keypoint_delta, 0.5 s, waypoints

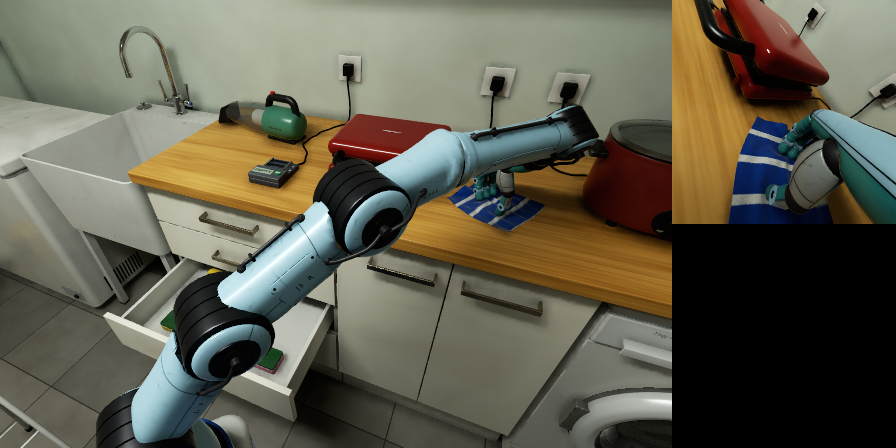R 374 499 713, 6 100 2, -27 0 96, 51, tips 17 20 148, 25 88 149, 5 90 149, -15 91 145, -33 93 130. Camera 1000, -1 62 79, 100 2 0

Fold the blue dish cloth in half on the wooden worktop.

R518503536441501494533501499t501502500i500505501m500500500r500500500l500500500
